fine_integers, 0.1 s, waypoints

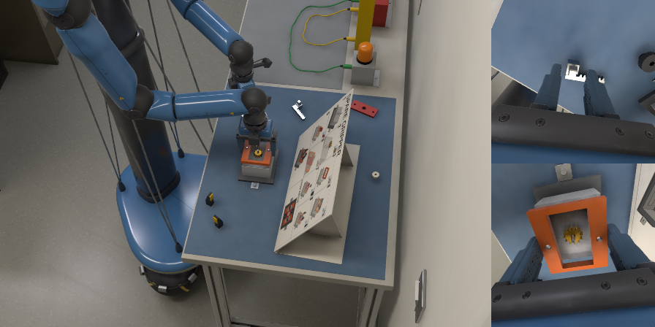R 391 58 90, 0 1 -100, 86 52 0, 86. L 215 199 49, 0 0 -100, 87 -49 0, 33. Base. Camera 1196 -787 1682, -41 40 -82, 75 65 -6
39052,5760,8994,-15437,-27306,-103,8584,21523,19947,4948,-27119,-15825,-57,3331,0,0,0

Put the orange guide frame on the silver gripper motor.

38992,5759,8266,-15445,-27327,24,7587,21514,19945,4949,-27110,-15876,-110,3331,-1,-1,1
